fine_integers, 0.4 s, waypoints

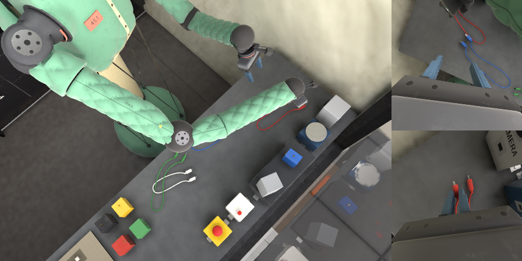R 888 215 44, 19 29 -94, 83 -55 0, 11. L 681 176 213, 34 -3 -94, -9 -100 0, 66. Base. Camera 825 -440 1336, -22 24 -95, 89 44 -9
88842,21536,4374,-25904,-13925,-4567,1125,68120,17632,21299,30754,-1360,5466,6567,0,0,0

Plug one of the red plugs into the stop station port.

84957,7412,7820,-27975,-10166,-4931,46,68092,17529,21328,30756,-1359,5467,6567,-2,4,3
